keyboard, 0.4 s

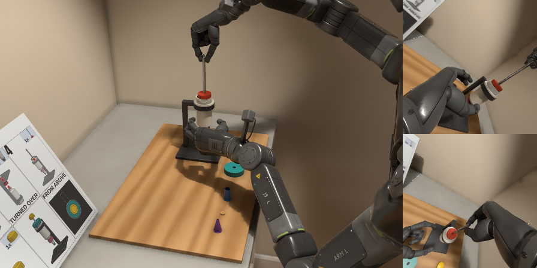R 4 389 1102, -5 100 1, -91 -5 40, 0, tips 15 38 124, 16 55 125, 7 45 63, -10 43 56, -22 42 51. L 9 557 1042, -7 9 99, 100 0 7, 58, tips 15 -11 124, 24 -83 125, 6 -83 125, -10 -40 66, -21 -39 60. Base. Camera 700, 0 49 87, 100 1 0

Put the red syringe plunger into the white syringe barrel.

R> f4 w1 L> x1
